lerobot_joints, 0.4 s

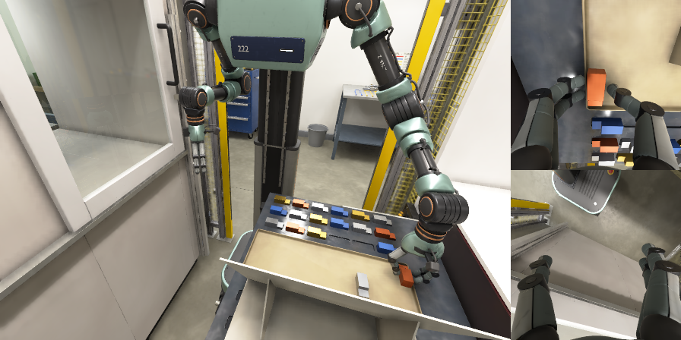R joints -40 -8 137 -6 -96 -37, 206 -222 193, 0 0 -100, 85 52 0, 126, tips 0 -75 146, 12 74 147, -12 74 147. L joints -5 35 69 38 -67 77, 348 505 44, 1 0 -100, 0 -100 0, 32, tips 0 25 145, 12 -24 146, -12 -24 146. Torso joints 923. Base. Camera 888 231 620, -82 -27 -51, -33 94 2
{"right_j1.pos": -39.9, "right_j2.pos": -8.0, "right_j3.pos": 136.6, "right_j4.pos": -6.3, "right_j5.pos": -96.0, "right_j6.pos": -37.5, "right_grip.pos": 100, "right_thumb_x.pos": 0.0, "right_thumb_y.pos": -74.9, "right_thumb_z.pos": 145.6, "right_index_x.pos": 11.5, "right_index_y.pos": 73.7, "right_index_z.pos": 146.7, "right_middle_x.pos": -11.5, "right_middle_y.pos": 73.7, "right_middle_z.pos": 146.7, "left_j1.pos": -5.4, "left_j2.pos": 35.1, "left_j3.pos": 68.9, "left_j4.pos": 38.2, "left_j5.pos": -67.1, "left_j6.pos": 77.2, "left_grip.pos": 25, "left_thumb_x.pos": 0.0, "left_thumb_y.pos": 25.2, "left_thumb_z.pos": 145.2, "left_index_x.pos": 11.5, "left_index_y.pos": -23.6, "left_index_z.pos": 146.4, "left_middle_x.pos": -11.5, "left_middle_y.pos": -23.9, "left_middle_z.pos": 146.2, "t1.pos": 923.4, "forward.pos": 0.0, "left.pos": 0.0, "turn_left.pos": 0.0}

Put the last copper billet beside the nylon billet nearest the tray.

{"right_j1.pos": -39.9, "right_j2.pos": -8.0, "right_j3.pos": 136.6, "right_j4.pos": -6.3, "right_j5.pos": -96.1, "right_j6.pos": -37.5, "right_grip.pos": 100, "right_thumb_x.pos": 0.0, "right_thumb_y.pos": -74.9, "right_thumb_z.pos": 145.6, "right_index_x.pos": 11.5, "right_index_y.pos": 73.6, "right_index_z.pos": 146.8, "right_middle_x.pos": -11.5, "right_middle_y.pos": 73.6, "right_middle_z.pos": 146.8, "left_j1.pos": -5.5, "left_j2.pos": 35.1, "left_j3.pos": 69.0, "left_j4.pos": 38.2, "left_j5.pos": -67.2, "left_j6.pos": 77.2, "left_grip.pos": 6, "left_thumb_x.pos": 0.0, "left_thumb_y.pos": 22.1, "left_thumb_z.pos": 145.3, "left_index_x.pos": 11.5, "left_index_y.pos": -19.1, "left_index_z.pos": 146.5, "left_middle_x.pos": -11.5, "left_middle_y.pos": -16.1, "left_middle_z.pos": 146.2, "t1.pos": 923.4, "forward.pos": 0.0, "left.pos": 0.0, "turn_left.pos": 0.0}
